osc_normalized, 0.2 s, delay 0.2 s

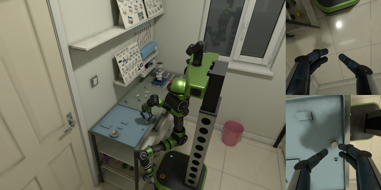R 383 39 856, 0 0 -100, -100 0 0, 25, tips 0 -22 145, 12 20 146, -12 21 147. L 160 478 675, 0 0 -100, -94 35 0, 26, tips 0 22 146, 12 -21 146, -12 -21 146. Base. Camera -163 1215 1980, 37 -74 -56, -90 -44 0

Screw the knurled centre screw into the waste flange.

[-0.008, -0.003, -0.054, 0.000, 0.000, 0.000, 0.86, 0.000, 0.007, 0.001, 0.000, -0.008, 0.001, 0.000, -0.025, 0.000, 0.000, 0.000, 0.000, 0.000, 0.000, 0.000, 0.59, 0.000, 0.000, 0.000, 0.000, 0.000, 0.000, 0.000, 0.000, 0.000, 0.000, 0.000, 0.000]
